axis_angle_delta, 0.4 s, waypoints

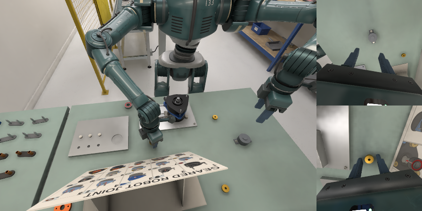R 532 -163 20, 0 0 -100, 85 53 0, 40. L 490 234 187, 0 1 -100, 95 -30 -1, 58. Base. Camera 825 -118 605, -65 -3 -76, -4 100 -1

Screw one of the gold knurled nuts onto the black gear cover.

right position: 0.0 0.0 -0.4; rotation: -0.09 -0.95 -0.30 0.1
left position: 0.0 0.0 0.0
base: 0.0 0.0 0.0
